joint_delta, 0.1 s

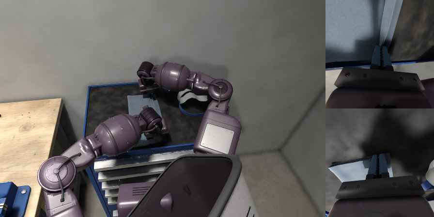R joints 38 118 6 93 -79 89 -121, 696 -542 25, 4 -21 -98, -68 -72 13, 4. L joints 157 9 -80 83 -75 67 66, 491 -346 29, -2 -35 -94, -67 -69 27, 4. Torso joints 44. Camera 155 132 805, 39 -57 -72, -81 -58 3

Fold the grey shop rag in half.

R502501500498501503500536 L503500503498502503500536
